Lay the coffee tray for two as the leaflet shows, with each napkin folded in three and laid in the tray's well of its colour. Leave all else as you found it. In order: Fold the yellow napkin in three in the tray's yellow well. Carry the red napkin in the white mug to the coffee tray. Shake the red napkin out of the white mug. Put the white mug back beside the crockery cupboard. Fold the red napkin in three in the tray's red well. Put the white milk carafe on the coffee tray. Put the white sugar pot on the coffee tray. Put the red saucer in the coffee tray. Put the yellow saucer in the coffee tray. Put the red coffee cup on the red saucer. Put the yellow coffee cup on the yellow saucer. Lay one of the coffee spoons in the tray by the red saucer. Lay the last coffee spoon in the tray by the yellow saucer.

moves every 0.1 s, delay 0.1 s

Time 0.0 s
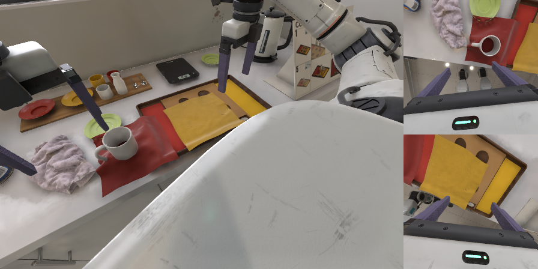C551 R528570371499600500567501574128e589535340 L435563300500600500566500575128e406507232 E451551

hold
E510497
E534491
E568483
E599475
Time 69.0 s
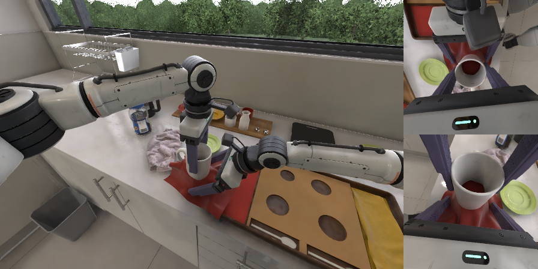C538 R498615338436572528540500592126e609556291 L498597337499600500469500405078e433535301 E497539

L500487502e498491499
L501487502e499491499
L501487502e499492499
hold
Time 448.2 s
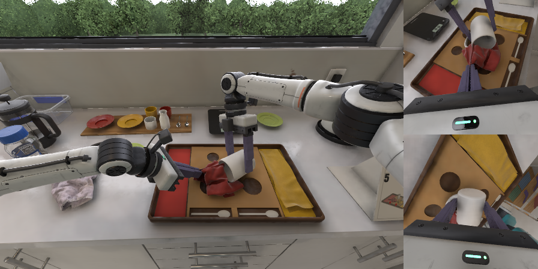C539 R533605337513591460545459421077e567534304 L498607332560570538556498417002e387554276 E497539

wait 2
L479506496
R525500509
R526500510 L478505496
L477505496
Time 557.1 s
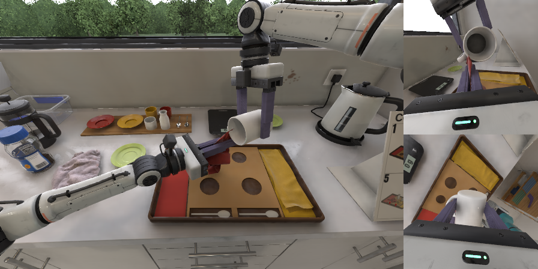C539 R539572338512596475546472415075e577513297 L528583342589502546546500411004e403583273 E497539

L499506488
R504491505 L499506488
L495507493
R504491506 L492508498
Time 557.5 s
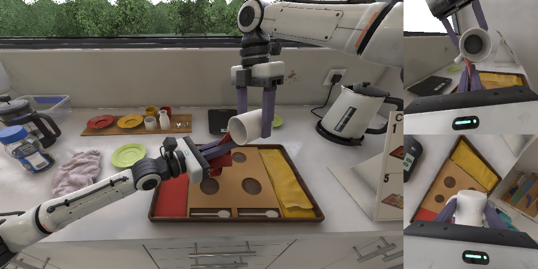C539 R539572338512596474547472416075e577513297 L528582340589502547547500411004e403586270 E497539

R505491506 L490508501
R505491506 L489508502
R505491506 L488509502
R505491505 L488509502
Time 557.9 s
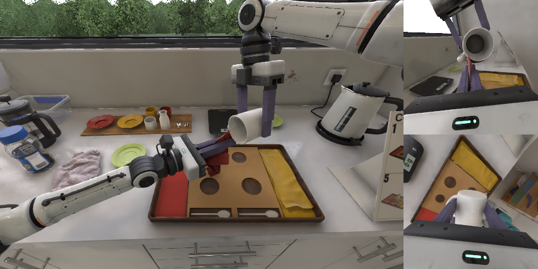C539 R538571338512596475546472416075e577513297 L526581342589501546546500411004e400581272 E497539

R506491505 L490510501
hold
L492511499
hold
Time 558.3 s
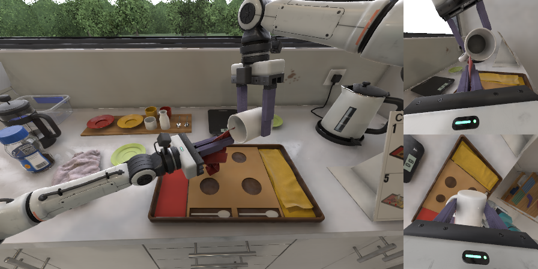C539 R538571338512596475546472416075e576513297 L525581342589501546546500411004e399579273 E497539

hold
L493512498498499502500
R507493504 L492513498497499504500
R507495504 L491514498496499507500
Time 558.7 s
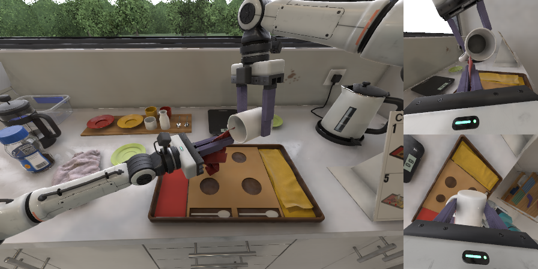C539 R538571338512596475546472416075e577513296 L525581342589503546546500411004e399579273 E497539

R507496505 L491516498495499509500e494499496
R506497505 L490516497494500510500e494497497
R507498505 L490516497494500511500e494494499
R507498504 L490516497494499512500e494491501
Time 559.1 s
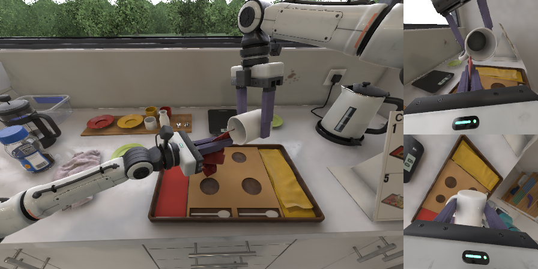C539 R538573338511596475546473416075e577514297 L524584342588517545546500411004e399578273 E497539

R507499504 L490516497493499512500e495490503
R507501505 L490517497493500511500
R507503505 L490519497493500511500
R508504505 L490520496494499512500
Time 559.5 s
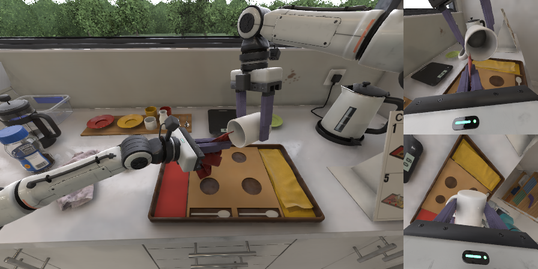C539 R537574339511596475546473416075e576513298 L522585342584533543546500411004e398571278 E497539

R508505504e505498498 L490520496494499512500
R508505505 L490519496493499512500
R507504506 L489519497493500512500
R508506506 L490520496493500512500
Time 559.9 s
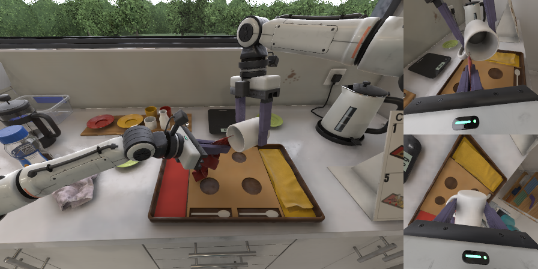C539 R537578339510596475546473416075e577514298 L520590342578549540546500411004e400566282 E497539

R508508505 L490522496494499512500
R508509505 L490522496494499512500
R508509506 L490522496493500512500
R508509506 L490521496493500511500
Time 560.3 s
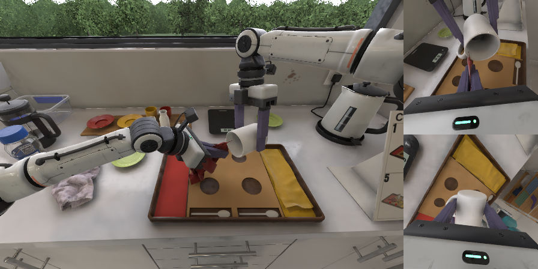C539 R537584339510596475546473416075e578517299 L519596341569563536546500411004e404563286 E497539

R508508505 L490520496494499510500
R508504505 L491516496495499509500
R509501505 L491512497497500507500
L492510497498500504500
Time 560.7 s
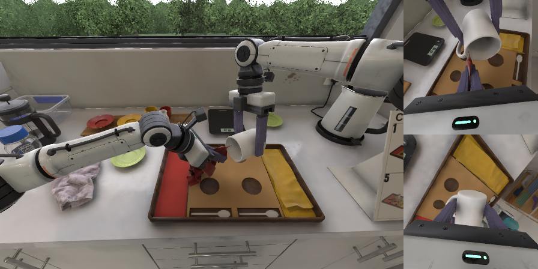C539 R537588339510596475546473416075e578519299 L519600341562571532546500411004e407560288 E497539

hold
hold
L492507497
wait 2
R509495506 L490508497
R510495506 L489508496
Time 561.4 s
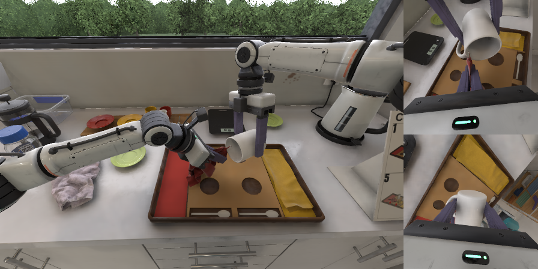C539 R537588339510596475547473416075e579519299 L518600341562571532546500411004e407560288 E497539

L488509495
R512494507 L487510495
L486510496
R513494508 L486511496
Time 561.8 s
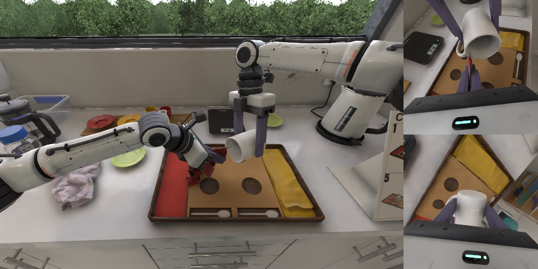C539 R537588339509596474548473416075e579519299 L518600340563571532546500411004e406561287 E497539

R514494508 L485511495
R515493509 L484511495
R516493509 L484512495
R516493509 L483513494
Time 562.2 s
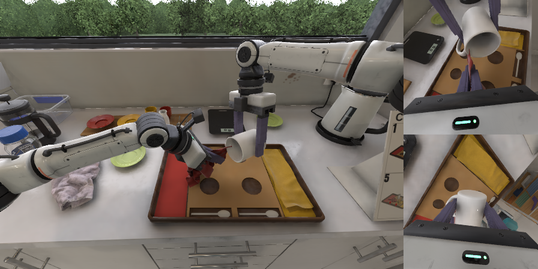C539 R537588340509596474548473417075e579519299 L517600340563571532546500411004e405561287 E497539

R517493509 L483513494
L483513495
R517493510 L483513495
hold
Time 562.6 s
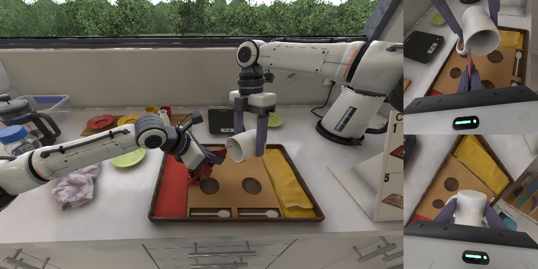C539 R538588340509596474549473417075e579519299 L516601339563570532546500411004e404561286 E497539

hold
hold
R518492509 L482513497
R519492510 L479513499
L478514500
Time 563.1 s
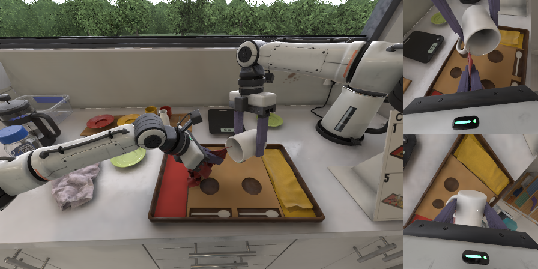C539 R538588340509596474549473417075e579519299 L515600340563570532545500411004e404561286 E497539

R520492510 L477515500
R521492510 L475515501
R522491510 L474515502
L473516502
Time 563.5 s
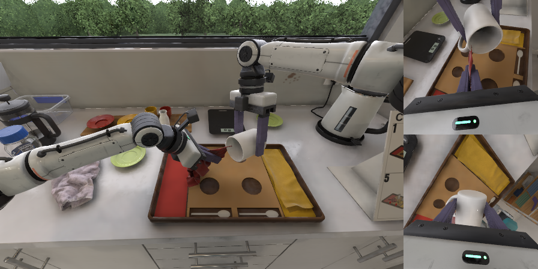C539 R538588340508596474549474417075e579519299 L514601341564570532545500411004e403561286 E497539

R523492510 L473516501
L475516497
L478516494
L479516491
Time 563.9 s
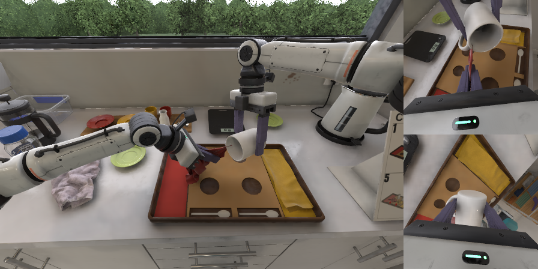C539 R538588340508596474549474417075e579519299 L513601341564570532545500411004e402561285 E497539

L480516490
L480516489
L481515488
R522491510 L482515488
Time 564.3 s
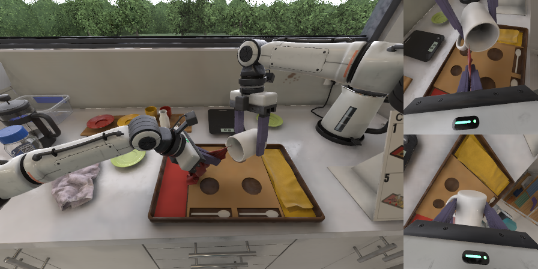C539 R538588340508596473550473418075e579519299 L514601338564570533545500411004e402562285 E497539

L484515487e489499493
L485516487
L486515486
L487515485
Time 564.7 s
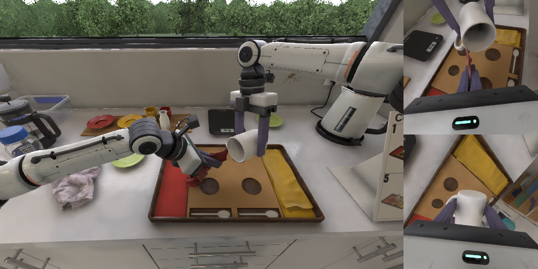C539 R540590338509596473551472419075e580522299 L516603335563570533546501411004e403564283 E497539

L487515486
L484515490
L481515495
L479515498
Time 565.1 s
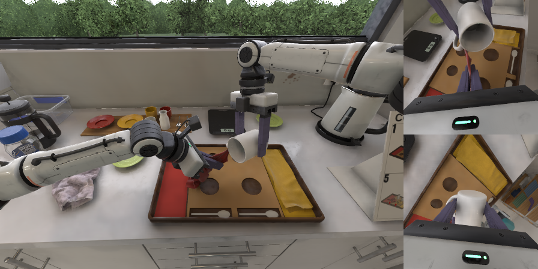C539 R540590338509596472551472419075e580522299 L516603335563570533546500411004e403564283 E497539

L478514499
L477514500
L476515500
L477515498
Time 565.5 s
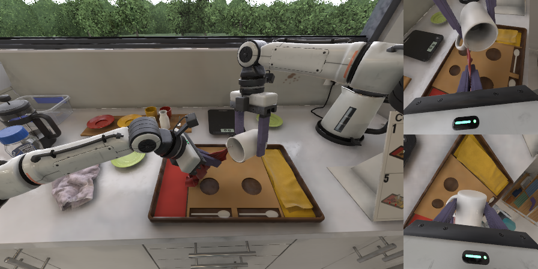C539 R539590339508596473550473418075e580522299 L515603337564570533546500411004e403563283 E497539

hold
hold
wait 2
R520493511 L483515496
R519493510 L486514497
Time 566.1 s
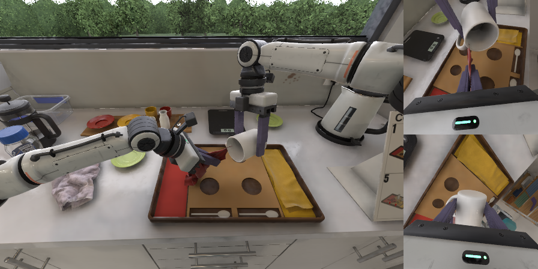C539 R539590339508596474550473418075e580522299 L515603337563570533546500411004e403563283 E497539

R516494509 L488512498
R514494508 L490511499
R511495507 L492510500
R509496506 L494508500
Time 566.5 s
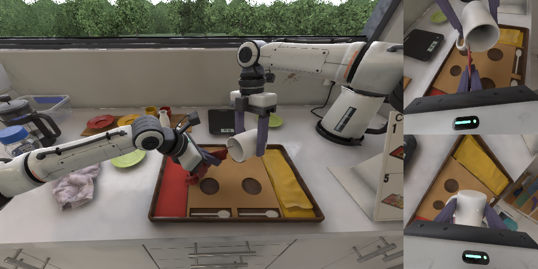C539 R540591339510596475548473416075e580522299 L516604338562571532546500411004e405563284 E497539

R507496504 L496506500
R505496503 L498505501
R503497503 L500504502
R501498502 L502502502
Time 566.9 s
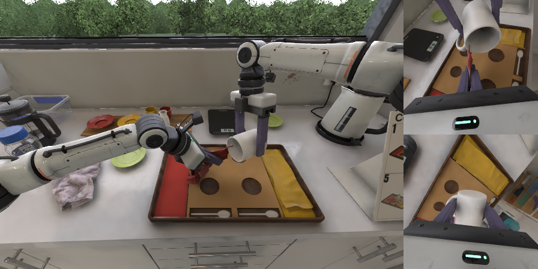C539 R540591340511596476545474415075e580521299 L517604339561572532547500412004e407563285 E497539

R500499500 L503501502
R498499499 L504500502
L503499501
R499499500
